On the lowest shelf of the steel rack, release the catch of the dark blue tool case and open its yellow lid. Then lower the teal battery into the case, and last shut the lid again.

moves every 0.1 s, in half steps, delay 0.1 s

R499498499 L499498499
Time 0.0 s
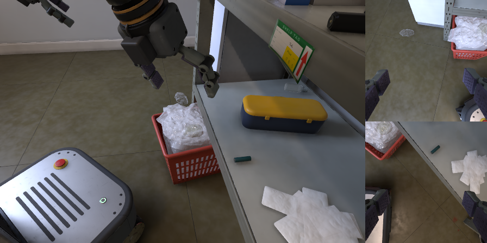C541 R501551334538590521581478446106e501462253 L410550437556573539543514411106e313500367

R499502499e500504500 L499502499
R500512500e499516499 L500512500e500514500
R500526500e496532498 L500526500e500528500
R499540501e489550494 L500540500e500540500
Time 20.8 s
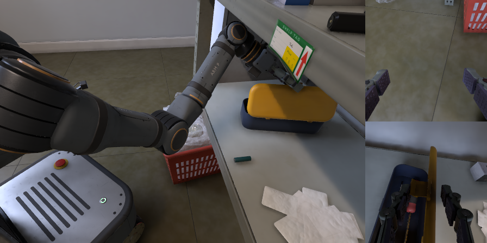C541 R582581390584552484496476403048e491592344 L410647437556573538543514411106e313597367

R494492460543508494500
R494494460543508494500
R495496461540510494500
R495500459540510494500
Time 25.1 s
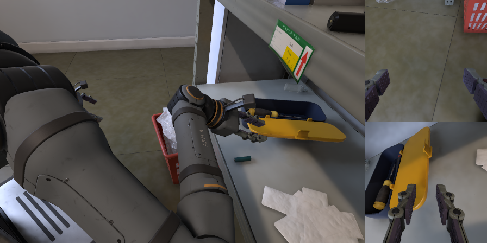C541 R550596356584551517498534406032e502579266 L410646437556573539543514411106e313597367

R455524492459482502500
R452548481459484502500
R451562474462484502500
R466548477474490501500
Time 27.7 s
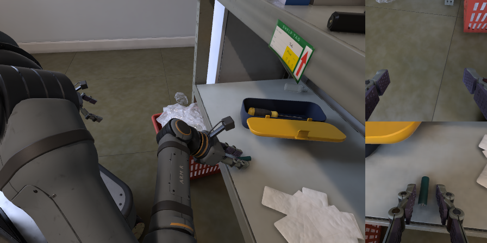C541 R542619350580557520524501403032e492581258 L410646437556573539543514411106e313597367

hold
hold
R499498499
hold
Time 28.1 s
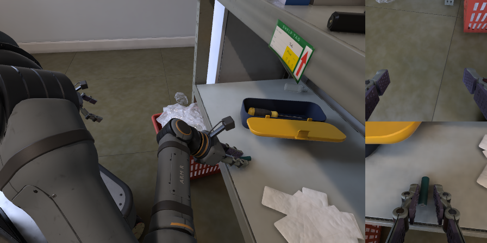C541 R542619350579557520524501403014e492581258 L410646437556573539543514411106e313597367

hold
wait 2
R497468505
R495442510500502503500
R490438516500506506500
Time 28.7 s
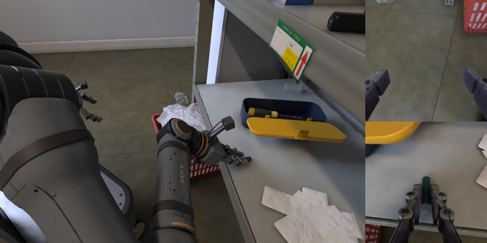C541 R542616351579557520524501403013e498575259 L410646437556573539543514411106e313597367

R487454522498510510500
R483468529499510511500
R482472532499510508500
R481474530499510508500
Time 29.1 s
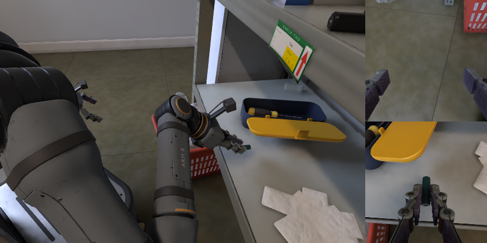C541 R539608355576563515519501402013e486598272 L410646437556573539543514411106e313597367

R482470534499512511500
R484462549499518517500
R488454564499522523500
R502454578499516520500
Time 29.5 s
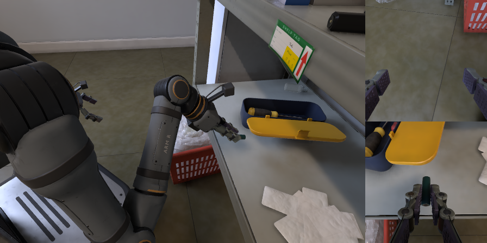C541 R536602363571570508509502400013e469614306 L410646437556573539543514411106e313597367

R526456584499508511500
R559464584
R580472581500502500500
R595484574501506504500
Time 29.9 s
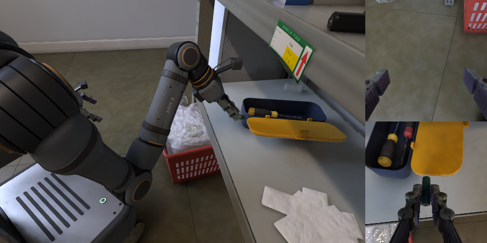C541 R542595378566575503503501400013e474608331 L410647437556573539543514411106e313597367

R602496564501510510500
R607506558503514516500
R605514549503516519500
R573510531503512513500
